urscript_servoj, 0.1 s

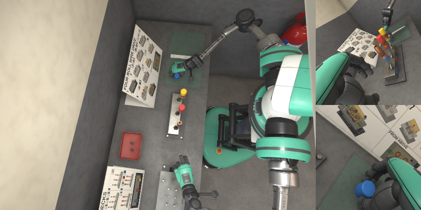R joints 73 66 -91 111 39 -53 64, 508 -249 24, 0 -1 -100, 100 0 0, 29, tips 15 23 124, 24 66 126, 6 67 126, -10 40 66, -22 39 59. L joints -50 85 51 106 145 -61 -76, 419 304 209, 15 -38 -91, -31 86 -41, 40, tips 15 -19 124, 24 -74 126, 6 -74 125, -10 -40 66, -22 -39 60. Torso joints 279. Base. Camera 493 336 1281, 8 -28 -96, -99 -13 -5
servoj([1.2697, 1.1455, -1.5849, 1.9363, 0.6780, -0.9166, 1.1149]) # right
rq_move(178) # right
set_thumb([0.015, 0.023, 0.124]) # right
set_index([0.024, 0.066, 0.126]) # right
set_middle([0.006, 0.067, 0.126]) # right
set_ring([-0.010, 0.040, 0.066]) # right
set_little([-0.022, 0.039, 0.059]) # right
servoj([-0.8659, 1.4890, 0.8970, 1.8477, 2.5238, -1.0569, -1.3262]) # left
rq_move(148) # left
set_thumb([0.015, -0.019, 0.124]) # left
set_index([0.024, -0.074, 0.126]) # left
set_middle([0.006, -0.074, 0.125]) # left
set_ring([-0.010, -0.040, 0.066]) # left
set_little([-0.022, -0.039, 0.060]) # left
set_torso([0.279])
set_base([0.000, 0.000, 0.0000])

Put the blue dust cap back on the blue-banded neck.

rq_move(218) # right
set_thumb([0.016, 0.033, 0.122]) # right
set_index([0.023, 0.062, 0.125]) # right
set_middle([0.006, 0.062, 0.124]) # right
set_ring([-0.010, 0.040, 0.065]) # right
set_little([-0.021, 0.040, 0.058]) # right
set_middle([0.006, -0.075, 0.125]) # left
set_little([-0.021, -0.039, 0.060]) # left
